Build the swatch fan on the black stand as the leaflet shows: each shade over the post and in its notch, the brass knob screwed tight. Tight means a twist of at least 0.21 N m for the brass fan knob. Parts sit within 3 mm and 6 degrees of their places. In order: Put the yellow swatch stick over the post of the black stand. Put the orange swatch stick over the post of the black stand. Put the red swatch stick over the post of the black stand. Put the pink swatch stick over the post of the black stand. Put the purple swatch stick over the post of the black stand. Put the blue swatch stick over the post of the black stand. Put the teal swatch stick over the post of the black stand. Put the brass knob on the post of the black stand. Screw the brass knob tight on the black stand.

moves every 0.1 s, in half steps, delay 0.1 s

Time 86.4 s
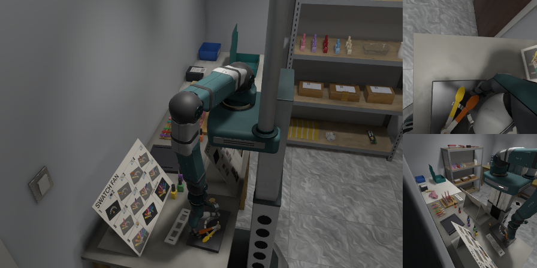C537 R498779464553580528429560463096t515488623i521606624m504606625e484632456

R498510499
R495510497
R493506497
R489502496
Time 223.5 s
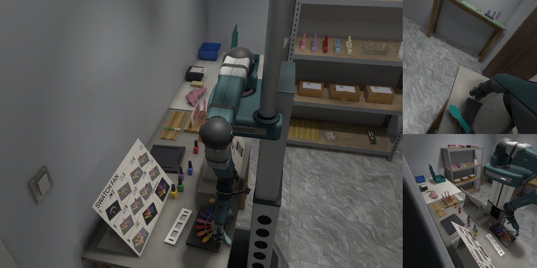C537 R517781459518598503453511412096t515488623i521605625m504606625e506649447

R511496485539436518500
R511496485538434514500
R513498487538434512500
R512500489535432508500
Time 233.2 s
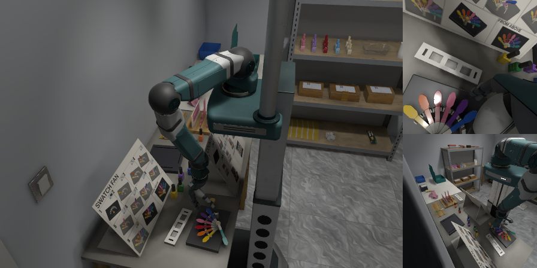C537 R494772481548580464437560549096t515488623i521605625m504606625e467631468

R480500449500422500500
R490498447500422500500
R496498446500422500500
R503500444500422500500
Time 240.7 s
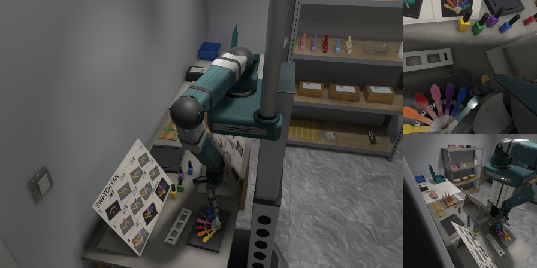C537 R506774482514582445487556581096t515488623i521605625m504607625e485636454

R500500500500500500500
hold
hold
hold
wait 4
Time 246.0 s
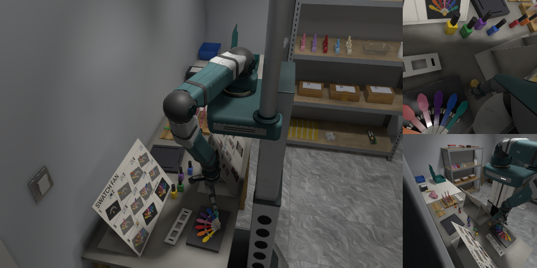C537 R505772487518586453494549587096t515488623i524603625m506607625e479632457

B480500499
B465500500
B453500501
B445500500
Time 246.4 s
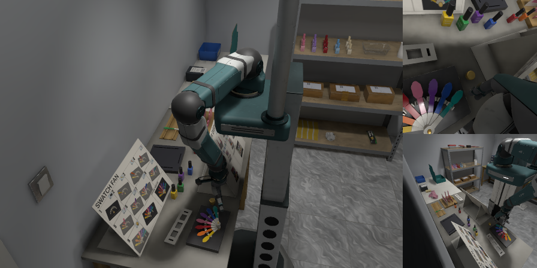C537 R514772485518586453494549587096t515488623i524604625m506607625e487632456

B442500500
B443500500
B448500500
B458500500
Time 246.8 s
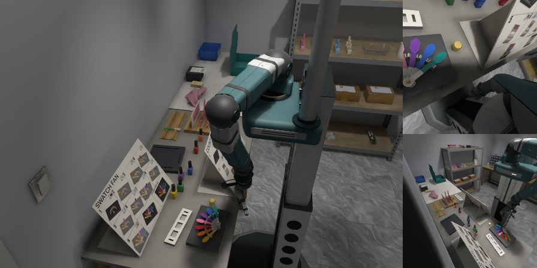C537 R539772479518586453494549587096t515488623i524604625m506607625e510632450

B471500500
R494500501 B486500500
hold
hold
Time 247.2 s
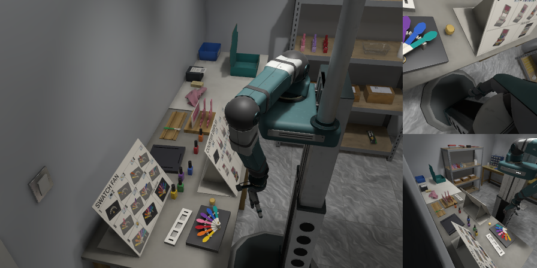C537 R549772476518586453494549587096t515488623i524604625m506607625e524632447

hold
hold
hold
hold
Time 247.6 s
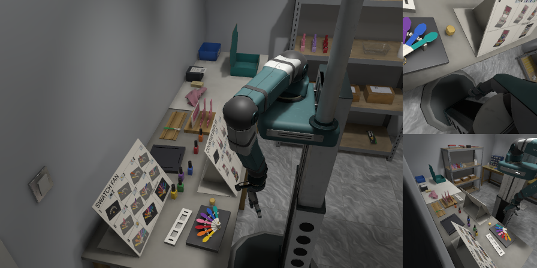C537 R549772477518586453494549587096t515488623i524604625m506607625e523632447

hold
hold
hold
hold
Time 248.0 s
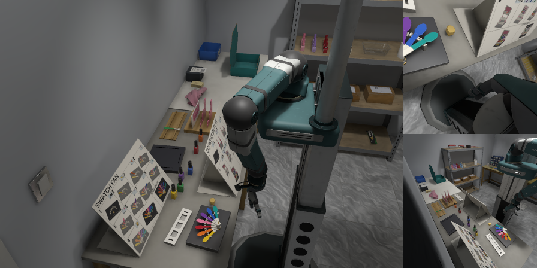C537 R549772477518586453494549587096t515488623i524604625m506607625e523632447

hold
hold
hold
hold
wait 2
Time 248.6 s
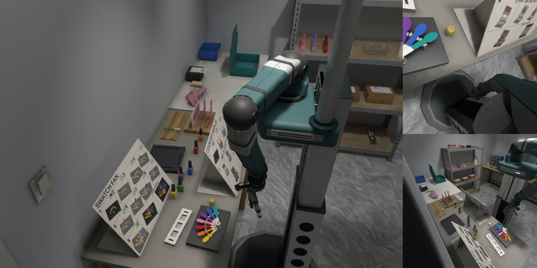C537 R548772477518586453494549587096t515488623i524604625m506607625e523632447

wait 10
R478494493510506491500t500516501i500490500m501488500
R452488487522514480500t500517501i500488500m501487500
R418496484534528469500t500515501i500489500m500487500
R397510489543540463500t500513500i500489499m500487500
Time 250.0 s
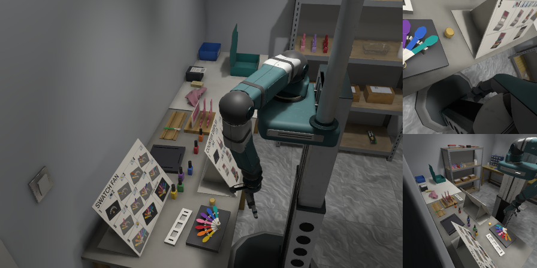C537 R544771475521588458501542591080t515500624i524595626m507597625e518628451

R393516507543552465500t500513500i500488500m500488500
R398516528539560474500t500506500i500488500m500488500
R411512551534566488500t500504500i500495500m500495500
R429510572531570499500t500502500i500496500m500495500
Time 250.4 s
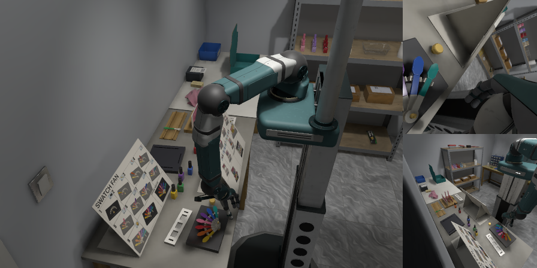C537 R522774478531592475542510590052t515514624i524581625m507582625e503633468

R449506588525572511500t500508500i500496500
R462502593523570517500t500502500i500499500
R471500587519564520500t501510498i500494499m500495499
R478502575516554517500t500498500i500501500m500500501
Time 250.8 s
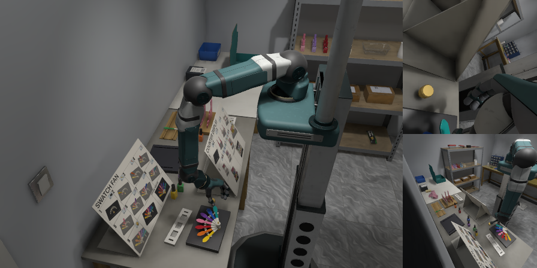C537 R509775496515597481582498557043t515519624i524576625m506577625e492636491

R481512552514540509500m500501500
R484520530511528504500
R491516512507514503500m500501500
hold
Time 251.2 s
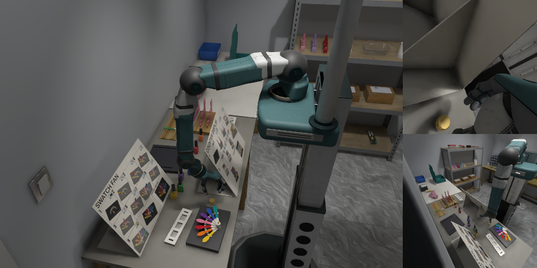C537 R504778510503599488596501528044t515517624i524577625m507577625e489637506

hold
R501500498500500500500
R500502500
R500516500
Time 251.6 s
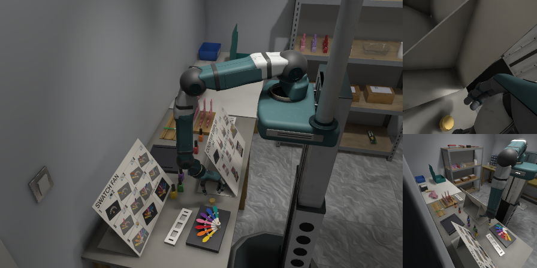C537 R504778510502599489597501526045t515517624i524577625m507578625e489638506

R500534498
R501544498
R502548500500500500500
R500542500
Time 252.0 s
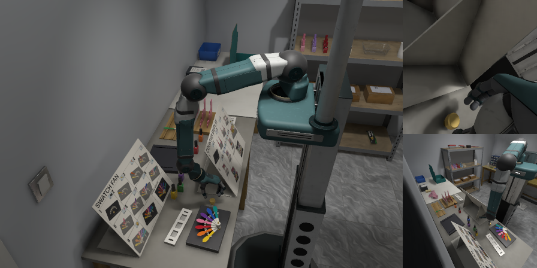C537 R504784510502599490596501526045t515517624i524577625m507578625e490644506

R500534500
R500524500
R500516500
R500508500
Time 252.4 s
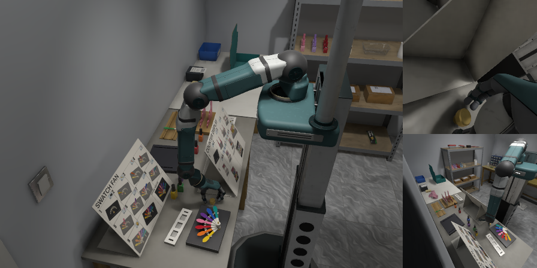C537 R504792510502599490596501526045t515517624i524577625m507578625e491652506

R500502500
hold
hold
Rt500505500i500495500m500495500
hold
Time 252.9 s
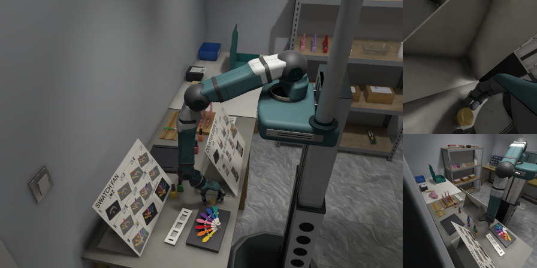C537 R504793510502599490596501526045t515517624i524577625m507577625e492653506

Rt500505500i500495500m500495500
Rt500504500i500496500m500495500
Rt500504500i500496500m500495500
Rt500504500i500496500m500495500
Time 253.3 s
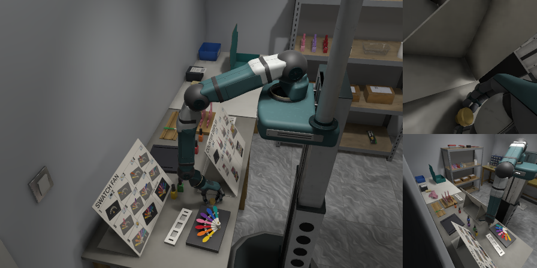C537 R504793510502599490596501526032t515523624i524570625m506570625e492653506

Rt500504500i500496500m500495500
Rt500504500i500496500m500495500
Rt500504500i500496500m500495500
Rt499500500i500495500m500500499
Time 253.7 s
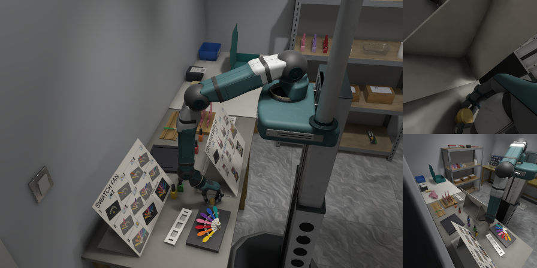C537 R504793510502599490596501526024t516527625i524566625m507565626e492653506

Rt500504499i500499500m500498499
Rt501512497i499496499m500494498
Rt502519494i499494497m499492497
Rt501514496i499495498m499493498
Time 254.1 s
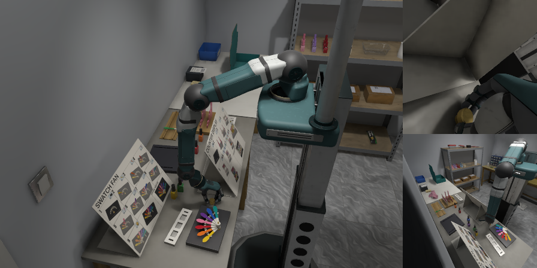C537 R504793510502599490596501526021t515528624i524565626m507564625e492653506

Rt501514496i499493498m500492497
Rm500492497
Rt501514496
hold
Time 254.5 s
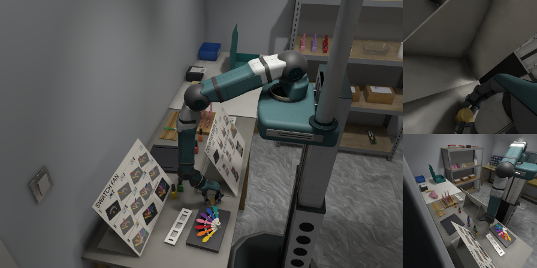C537 R504793510502599490596501526020t516529624i524565625m506564625e492653506

Rt501515496i499492498m500491497
hold
R500496500t501516496
R500488500
R498478500t501517495
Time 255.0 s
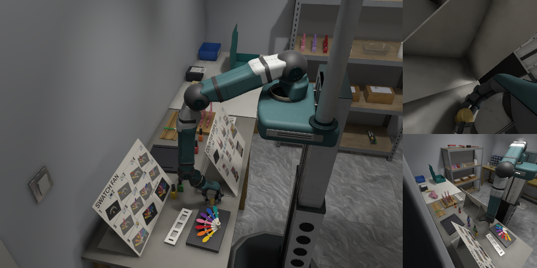C537 R504793510502599490596501526020t516528624i524564625m507564625e491653506

R500470500t501518495
R500464500i498492497m499490496
R500466500t502519494i498491497
R500478500
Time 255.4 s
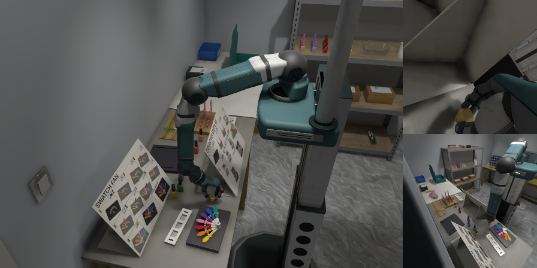C537 R503786510502599490596501526020t515529624i524564625m506564625e490647506

hold
hold
hold
R501482496493490504500
R502464491481476508500
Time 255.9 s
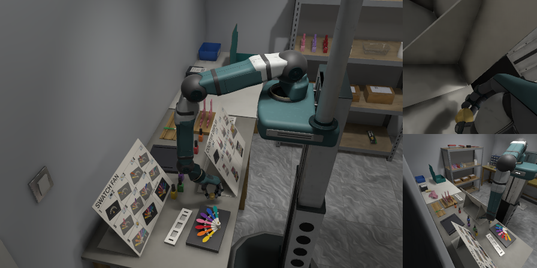C537 R504784510502599490596501526020t516529624i524564625m506564625e490644506

R501462485472460513500
R502470481465446516500
R501478479463440519500
R501484479466438520500
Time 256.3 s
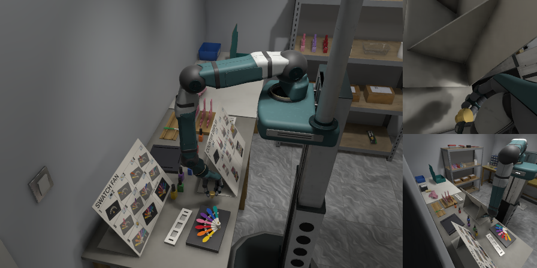C537 R504777506499596471585517550020t516529624i524564625m506564625e489633505

R499488480468436522500
R501490479470434521500
R499492478474432522500
R499494478478432521500
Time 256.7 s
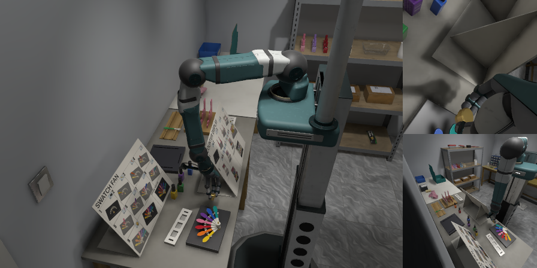C537 R504774500504586449549543576020t516529624i524564625m506564625e489627503

R499494478481432523500
R499494478483432523500
R499494478487432524500
R498494476489432523500
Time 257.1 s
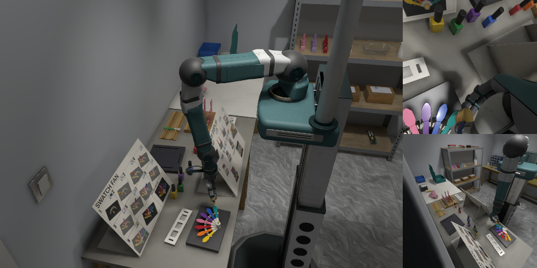C537 R504773495519580442499559581020t516529624i524564625m506564625e489626500

R500496475491430525500
R500496473493430524500
R500496473498430525500
R501496471498432527500t500519494
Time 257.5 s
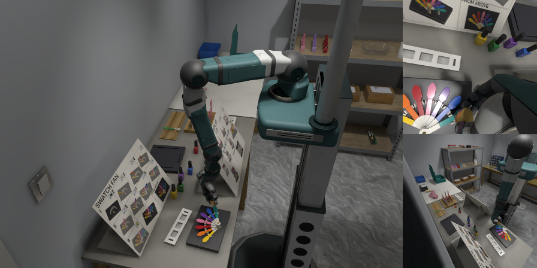C537 R505772490533581451449559563020t516529624i524564625m506564625e490626496

R503496470500432527500
R503496469502430528500
R505496468504432528500
R505498468507434529500
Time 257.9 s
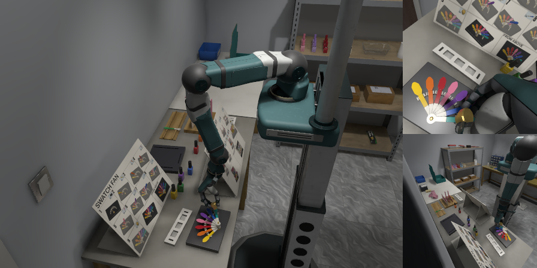C537 R505771484537588471415544527020t515529624i524564625m506564625e492627489

R507500468507434531500
R509500467509434531500
R508500465510434533500
R509502467510436535500
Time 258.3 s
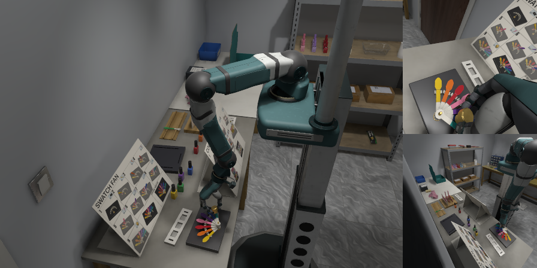C537 R505771479525596492404524482020t515529624i524564625m506564625e495630481

R510506471512442532500
R509508475511452528500
R506514480507464523500
R505516485506474517500
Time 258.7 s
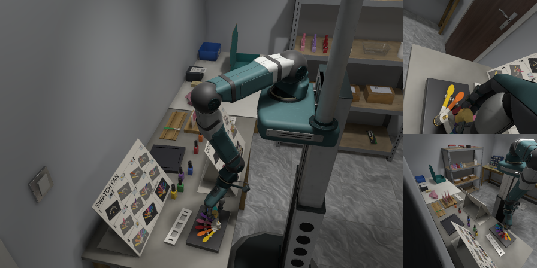C537 R506772473502600507417505444020t515529624i524564625m506564625e499636473

R502510491502486510500
R501504498
hold
hold
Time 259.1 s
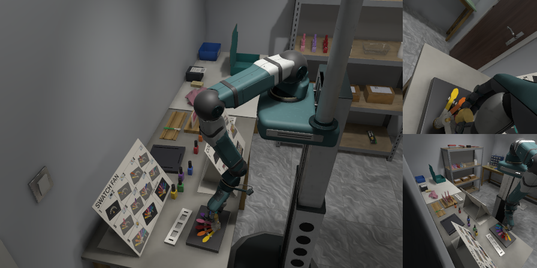C537 R506775472493599509425500434020t515529624i524564625m506564625e501640471

R514504497498500499500
R525510494497498497500
R519510495
R508508498
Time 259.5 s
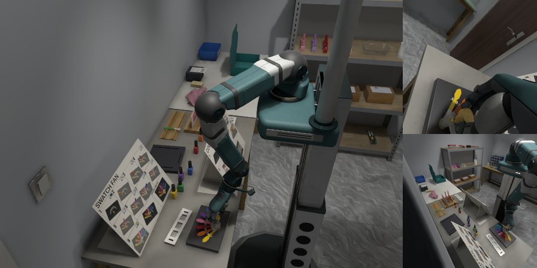C537 R509776471494599508425501434020t515529624i524564625m506564625e502641470

R500506500t502519494m500489496
R498502500
R498502499
R500500498
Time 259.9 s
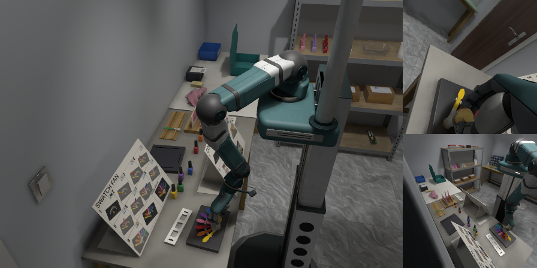C537 R509777471494600508425501434014t515532623i523562624m506562625e503643469

R504500499
hold
R503498503
R503498505
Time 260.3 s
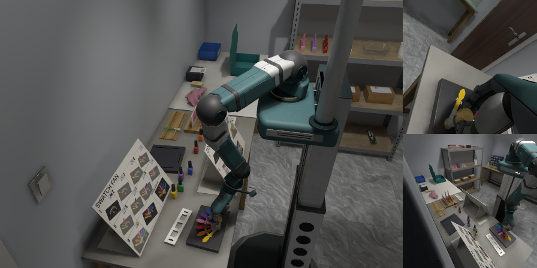C537 R510777470494600508425501434017t516531624i523563625m506563625e503643469

R499500504
R497500503i498490497m499488495
R498500499
R499500496
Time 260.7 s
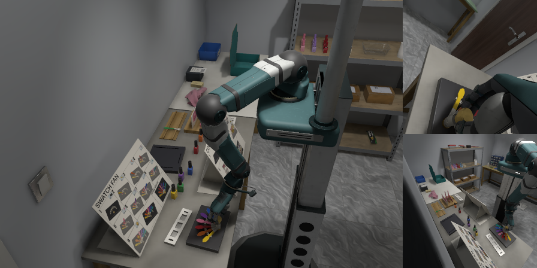C537 R509777471494599508425501434019t516530624i524564625m506564626e503643469

R501500498
R502502500
R502504501
R500504502
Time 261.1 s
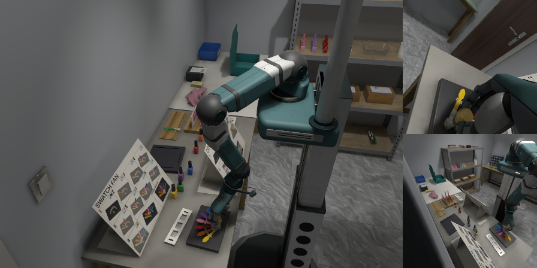C537 R509777470494600508425501434019t516529624i523564625m505564626e503643469

R500504502
R502504501
hold
hold
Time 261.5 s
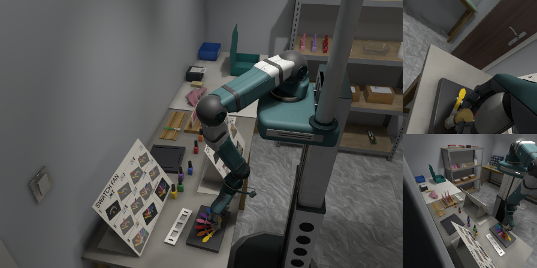C537 R509778471494600508425500434019t516529624i523564625m505564626e503644469

Rt500510498i499495499m500494498
R502500500501500498500t499500500i500499500m500499500
R498498499514498482500t500498500i500502500m500502500
R495496495527492467500t500496500i500504500m500504500
R494496493539480458500t500490500i500511500m500511500
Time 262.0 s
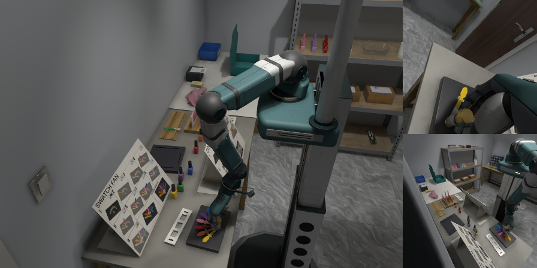C537 R509778470502599514426511433024t516527625i524566625m505566626e503641469

R494498493546466452500t500488499i500513500m501514499
R494498493545456455500t500492500i500508500m501510499
R494496491536450461500m501503500
R498496492523446476500
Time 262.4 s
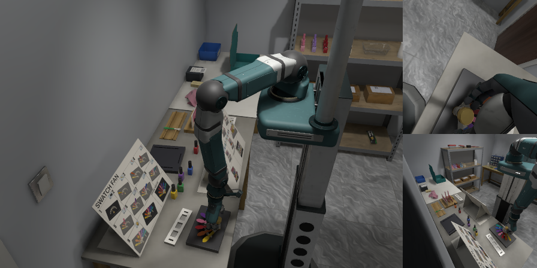C537 R509777471524585547455553428047t515516624i524578625m506579625e503629467

R503498495508442490500t500501500
R508500498501424498500m500499500
R511500502500402500500
R511500502500392500500
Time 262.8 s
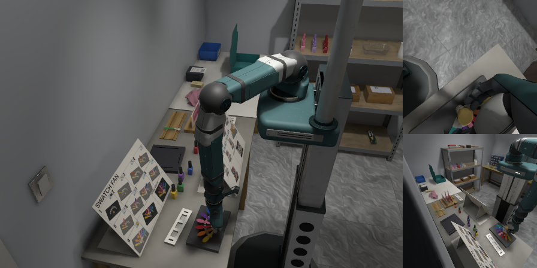C537 R509777470501580560500560420046t515516624i524578625m506578626e506629463

R511500504500392500500
R510500506500392500500
R508500508500390500500
R507500511500390500500
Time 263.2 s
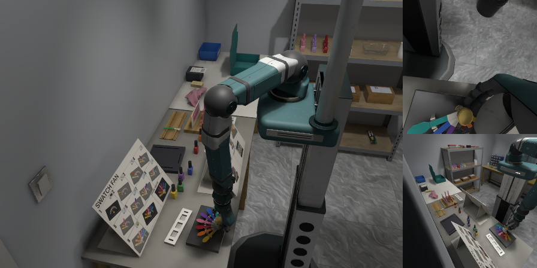C537 R510777470457580542558560445046t515516624i524578625m506577626e510629459

R505500511500390500500
R502500510500392500500
R500502510500394500500
R498506509500412500500
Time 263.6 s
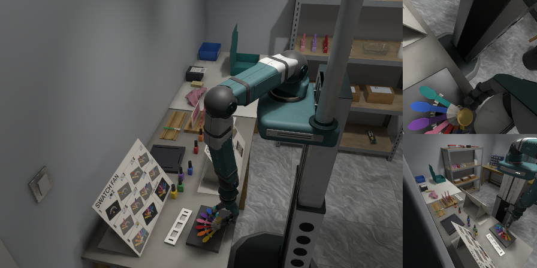C537 R510777471440580497580560504046t515517624i524578625m506577626e510630459

R499506506500438500500
R499504502500468500500
R500500500500488500500
R500500500500498500500
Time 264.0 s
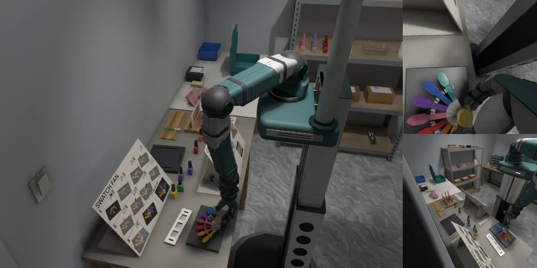C537 R510778471446580474572560534046t515517624i524578625m506577626e507632462

hold
Rt500505500i500495500m500494500
hold
Ri500495500m500494500
Rt500504500i500495500m500494500
